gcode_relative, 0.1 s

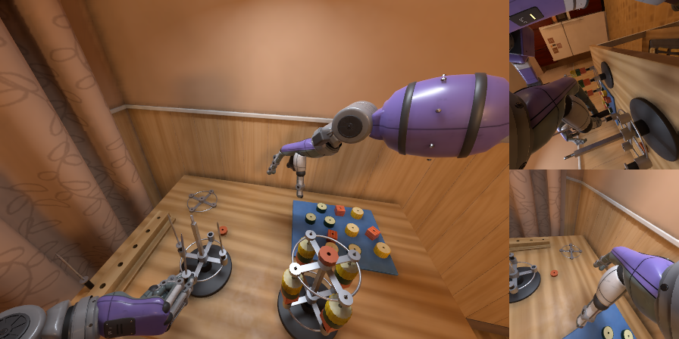R 509 -81 223, -14 22 -97, 85 53 0, 96, tips 15 -12 123, 24 104 125, 6 106 125, -10 40 66. L 300 144 126, 85 -38 -37, 40 92 0, 0, tips 15 -36 124, 16 -57 126, 6 -45 62, -10 -43 56. Base. Camera 115 0 534, 82 0 -57, 0 -100 0

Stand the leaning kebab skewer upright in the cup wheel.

T2 G91 G1 X5.0 Y0.4 Z-0.9 A-1.2 B-1.5 C0.5 S0.0
